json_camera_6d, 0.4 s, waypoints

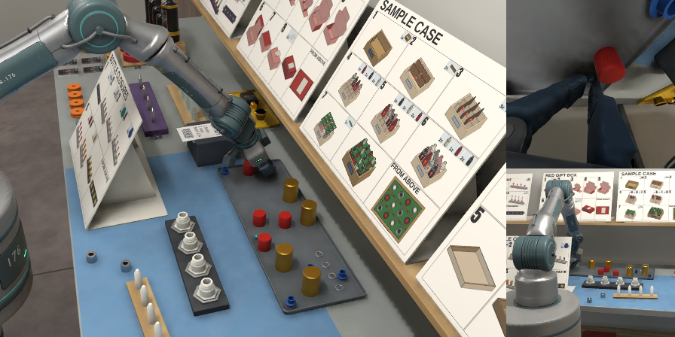R 37 -7 1594, 36 46 81, -36 -73 58, 9. Base. Camera 881, 2 -84 -54
{"arm": {"position": [0.037, -0.007, 1.594], "rotation": [-0.862, 0.499, 0.092, -0.363, -0.732, 0.576], "gripper": 0.009}, "base": [0.000, 0.000, 0.000]}

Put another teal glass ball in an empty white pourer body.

{"arm": {"position": [0.024, -0.024, 1.550], "rotation": [-0.845, 0.534, 0.000, -0.451, -0.713, 0.537], "gripper": 0.008}, "base": [0.000, 0.000, 0.000]}
